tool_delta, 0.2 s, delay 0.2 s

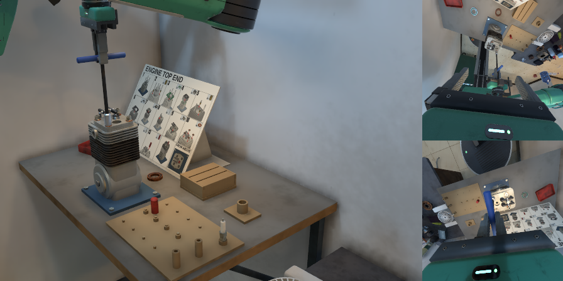R -267 221 1084, 0 100 0, -55 0 83, 13. L -169 51 1316, -28 83 -48, 79 -9 -61, 110. Base. Camera 610, 0 38 93, 100 1 0

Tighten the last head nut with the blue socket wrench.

R499501471500500460487 L500500500 B500500500
